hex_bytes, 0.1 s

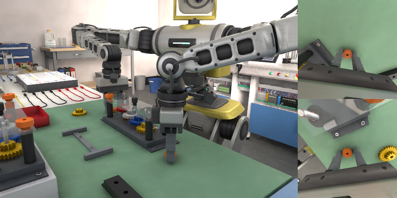R -136 271 871, 0 100 0, -89 0 -45, 38. L 51 269 514, 0 100 0, -11 0 -99, 28. Base. Camera 285, 0 26 97, 100 0 0

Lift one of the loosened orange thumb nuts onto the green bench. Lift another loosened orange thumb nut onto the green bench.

800800800800800800A76800800800800800800A77800800800
